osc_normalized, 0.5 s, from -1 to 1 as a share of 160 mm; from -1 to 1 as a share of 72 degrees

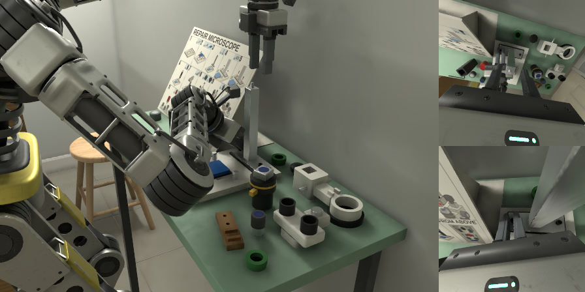R 481 -48 44, 69 21 -70, 30 -95 2, 9. L 506 -91 250, 0 0 -100, 8 -100 0, 40. Base. Camera 78 -847 484, 36 82 -44, 92 -40 -1

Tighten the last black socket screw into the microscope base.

[0.003, 0.001, -0.001, 0.007, 0.002, -0.291, 0.99, 0.000, 0.000, 0.000, 0.000, 0.000, 0.000, 0.28, 0.000, 0.000, 0.000]
